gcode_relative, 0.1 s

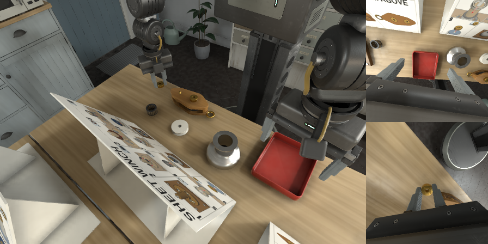R 476 -138 50, 0 0 -100, -92 39 0, 26. L 525 372 192, 0 0 -100, 0 -100 0, 110. Base. Camera 795 387 546, -39 -50 -78, -73 68 -8

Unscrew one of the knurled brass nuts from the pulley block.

T1 G91 G1 X0.2 Y-0.7 Z-3.9 A0.0 B0.1 C-4.2 S0.1
